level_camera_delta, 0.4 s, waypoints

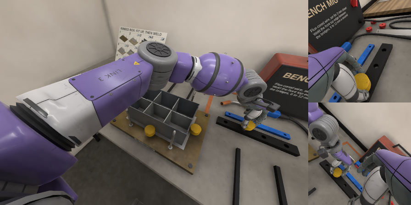R 415 179 121, 0 100 -1, 25 1 97, 63, tips 15 7 124, 23 86 126, 6 86 125, -10 40 66. L 399 377 244, 6 97 -21, -95 -1 -32, 36, tips 15 -20 124, 24 -70 125, 6 -72 126, -10 -40 60. Base. Camera 433, 0 71 70, 100 0 0

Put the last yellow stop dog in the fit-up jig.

R500500500500500500499t500500500i500500500m500500500r499500500 L482453522500511500485t503473492i498514496m500514495r500498496 B500500500
